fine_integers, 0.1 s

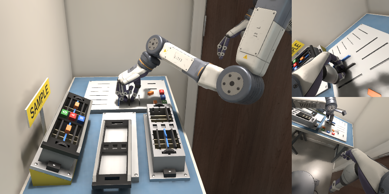R 332 44 138, -20 3 -98, 71 69 -13, 96, tips 15 -12 123, 21 106 124, 4 106 125, -13 107 122, -28 104 102. L 452 468 15, 0 0 -100, -51 -86 0, 10, tips 15 -35 124, 24 -60 125, 7 -60 125, -10 -40 66, -21 -39 59. Base. Camera -352 943 470, 74 -51 -44, -56 -83 1
33221,4368,13780,-11620,-27019,856,9600,1495,-1202,12307,2110,10566,12424,395,10634,12532,-1254,10669,12162,-2814,10437,10222,45191,46763,1468,-30256,8339,-47,969,1510,-3493,12412,2388,-5965,12482,662,-5960,12504,-995,-4009,6573,-2121,-3886,5945,0,0,0

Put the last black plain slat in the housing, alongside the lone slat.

33239,4376,13790,-11620,-27018,862,9600,1492,-1200,12307,2112,10562,12425,393,10631,12533,-1256,10666,12164,-2815,10434,10224,45193,46784,1391,-30256,8337,-37,0,1610,-4693,12012,2288,-5465,12382,561,-5360,12304,-995,-4009,6273,-2021,-3886,5645,5,1,-1
